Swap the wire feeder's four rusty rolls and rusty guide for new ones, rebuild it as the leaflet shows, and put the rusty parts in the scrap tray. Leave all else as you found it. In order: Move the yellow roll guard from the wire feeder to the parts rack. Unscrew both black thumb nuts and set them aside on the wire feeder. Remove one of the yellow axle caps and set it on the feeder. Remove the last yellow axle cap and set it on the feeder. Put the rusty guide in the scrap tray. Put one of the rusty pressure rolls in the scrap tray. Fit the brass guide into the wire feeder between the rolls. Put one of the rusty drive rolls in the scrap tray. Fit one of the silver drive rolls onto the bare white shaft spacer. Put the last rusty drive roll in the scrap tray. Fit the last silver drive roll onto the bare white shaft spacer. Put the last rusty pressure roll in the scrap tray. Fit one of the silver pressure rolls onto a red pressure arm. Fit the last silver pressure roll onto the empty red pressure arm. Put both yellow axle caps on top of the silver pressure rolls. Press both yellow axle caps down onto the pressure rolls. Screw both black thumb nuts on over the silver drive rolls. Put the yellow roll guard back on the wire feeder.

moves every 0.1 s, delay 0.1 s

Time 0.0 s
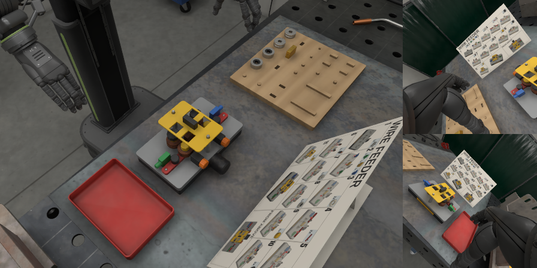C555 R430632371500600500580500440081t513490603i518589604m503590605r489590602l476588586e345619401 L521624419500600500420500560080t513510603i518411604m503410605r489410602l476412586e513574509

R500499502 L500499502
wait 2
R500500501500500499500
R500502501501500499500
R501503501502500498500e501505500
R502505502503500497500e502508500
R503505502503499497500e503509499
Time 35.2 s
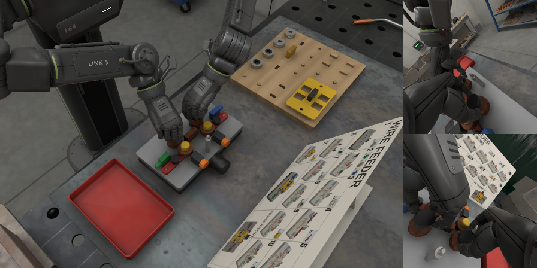C555 R484670369501600500546500411018t511517605i513558605m506536562r492534555l482533550e412598355 L499670386500600500585500553017t513480605i513438605m505464562r492466555l482468550e527615469

R499499501500488501500t501503500i500498500e493498497 L498499501499488500500t500495499i500506499
R498500501500462501500t502514497i501490497m500500499r500500499l500500499 L499500501500461499500t501486496i502515497m500500498r500500498l500499499e505478518
R498499501500444501500t503522494i503482494m500500497r500500497l500500498 L498499501500444499500t502478493i503522494m500500497l501500498
R497499501500438500500t502524493i504479492e458500484 L498499500500438500500t503478493i503523493r500500497l501500498
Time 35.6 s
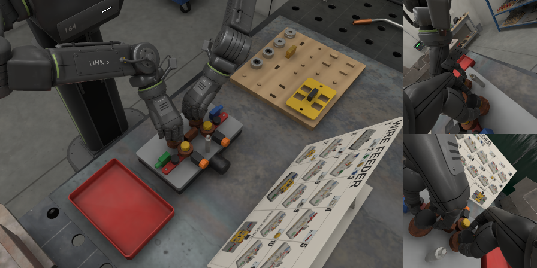C555 R484670370500600500569500427015t513519604i513557605m506537561r492534554l482533549e406597353 L499671386501600501566499575013t512478604i514440605m505464560r492466554l482467549e528610473

R498499500500439499500t501524493i504477492m500500497l501500498 L498499501499441501500t503478492i503523492m500500497l501500498e495456506
R498499500501443499500t500522493i503477491m500500497r499500498l501500498 L498499502499445501500t503477492r500500498l500500498e497479502
R498499501501446499500r499500498 L498499502499448501500m500500497r500500498l500500498e500501499
R498499501501449499500m500500497r500500498l500500498 L498499501498449500500t505478492r500500498l500500498
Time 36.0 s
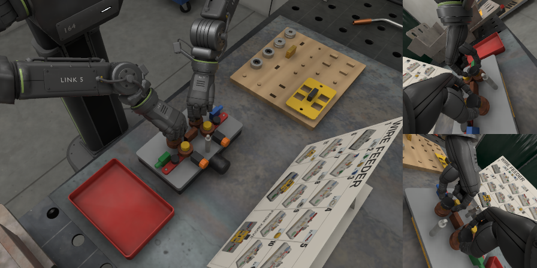C555 R484670370499600500599501485014t512521604i516558606m506537557r492534551l483533546e396596350 L498670386500600501508499600012t510477604i516441605m505464557r492466551l482467546e527601474

R499499500500450499500 L499498500498448499500
R500499499500449499500t503520494m500500497r500500498l500500498 L499498500499447499500t508478493i500523492m500500498r500500498l500499498
R499499499501446499500e502545492 L499498499499445499500e486495464
R499499500502440499500 L498499499500440500500e475479452
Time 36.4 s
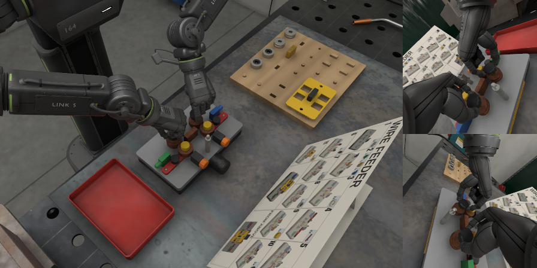C555 R484670370499600499592502540014t513521604i516558605m506537554r492534549l482533544e394603348 L498670386499600500452500588013t512478604i515441605m505464555r492467549l482467544e525603468

R498499500502434499500m500501499r500501499l500501499 L498499500500435499500t506477492m500499498r500499499l500499499e461463442
R498499501502439499500 L499499500501440499500e455458445
R498499501502451499500 L499498500501452498500e457464455
R498499501502469499500 L499498500501469498500
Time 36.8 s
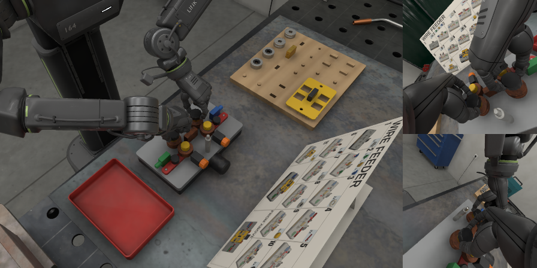C555 R484670370500600500548500588014t513521604i516558606m506538553r492535548l482534544e403614349 L498670386499600500408499540014t513479604i514442605m505463553r492466548l482466543e513591452

R499499500501484500500m500500499r500501499l500501499 Li502521493r500499499l500499500e483489484
R499499500
hold
hold
